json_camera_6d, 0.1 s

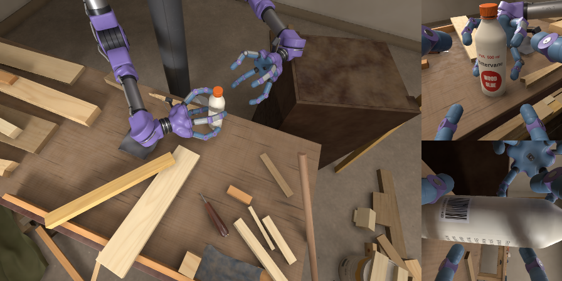R 10 -114 777, 89 -32 33, 42 26 -87, 132, tips 0 -76 179, 76 0 179, 0 76 179, -76 0 179. L 129 -220 768, -77 62 -15, -53 -76 -39, 136, tips 0 77 179, 78 0 178, 0 -78 179, -78 0 179. Camera 1500, 3 -43 -90
{"right": {"position": [0.010, -0.114, 0.777], "rotation": [-0.189, -0.912, -0.364, 0.419, 0.260, -0.870], "gripper": 0.132, "thumb": [0.000, -0.076, 0.179], "index": [0.076, 0.000, 0.179], "middle": [0.000, 0.076, 0.179], "ring": [-0.076, 0.000, 0.179]}, "left": {"position": [0.129, -0.220, 0.768], "rotation": [0.353, 0.226, -0.908, -0.525, -0.755, -0.392], "gripper": 0.136, "thumb": [0.000, 0.077, 0.179], "index": [0.078, 0.000, 0.178], "middle": [0.000, -0.078, 0.179], "ring": [-0.078, 0.000, 0.179]}}

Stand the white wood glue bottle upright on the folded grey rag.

{"right": {"position": [0.013, -0.115, 0.778], "rotation": [-0.188, -0.912, -0.364, 0.419, 0.260, -0.870], "gripper": 0.131, "thumb": [0.000, -0.075, 0.179], "index": [0.076, 0.000, 0.179], "middle": [0.000, 0.076, 0.179], "ring": [-0.075, 0.000, 0.179]}, "left": {"position": [0.129, -0.220, 0.768], "rotation": [0.353, 0.226, -0.908, -0.525, -0.755, -0.392], "gripper": 0.136, "thumb": [0.000, 0.077, 0.178], "index": [0.078, 0.000, 0.178], "middle": [0.001, -0.078, 0.179], "ring": [-0.079, 0.000, 0.178]}}
